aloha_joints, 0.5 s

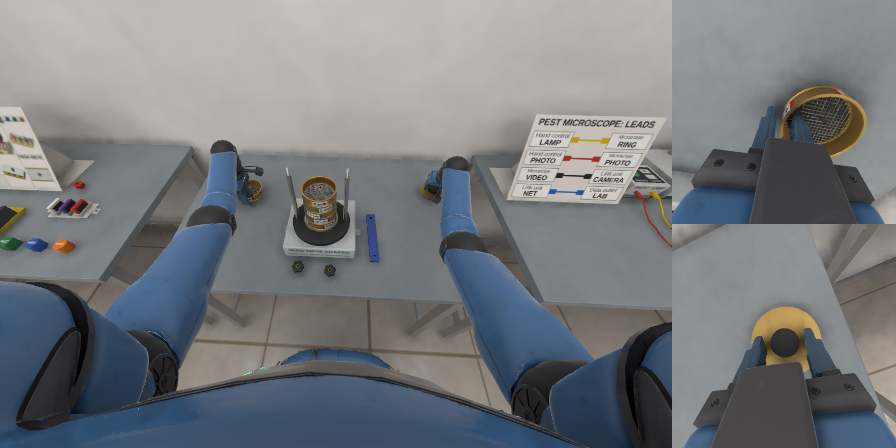R joints 12 49 45 0 -64 0, 795 -363 792, 49 -10 -87, -20 -98 0, 55. L joints 17 56 36 0 -92 75, 691 403 785, 0 0 -100, 100 4 0, 25. Torso joints 543. Base. Camera 103 4 1459, 58 4 -81, 6 -100 0
[0.297, 0.977, 0.629, -0.002, -1.608, 1.313, 0.26, 0.204, 0.861, 0.787, 0.000, -1.123, 0.000, 0.59, 0.543, 0.000, 0.000, 0.000]

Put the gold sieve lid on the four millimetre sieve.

[0.297, 0.976, 0.628, -0.002, -1.608, 1.313, 0.00, 0.204, 0.865, 0.779, 0.000, -1.120, 0.000, 0.00, 0.543, 0.000, 0.000, 0.000]
